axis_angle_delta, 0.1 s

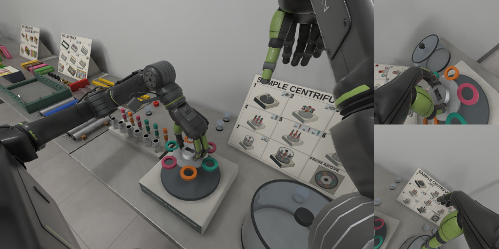R 520 -212 422, 0 0 -100, 100 0 0, 96, tips 15 -12 123, 21 106 124, 4 106 125, -13 107 122, -28 104 102. L 426 -68 172, 2 0 -100, -4 100 -1, 40, tips 16 -17 125, 24 -72 125, 7 -73 125, -10 -43 56, -22 -42 51. Base. Camera 164 -307 550, 57 54 -62, 67 -74 -3

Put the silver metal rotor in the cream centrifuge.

right position: 0.0 0.0 0.0; rotation: -0.64 -0.74 0.20 0.1
left position: 0.0 0.1 -0.1; rotation: 0.49 -0.68 -0.55 0.1; gripper: 2.5; thumb: 0.3 -3.4 -1.0; index: -0.2 1.6 -0.5; middle: -0.2 1.7 -0.6; ring: 0.0 0.0 0.0; little: 0.0 0.0 0.0
base: 0.0 0.0 0.0
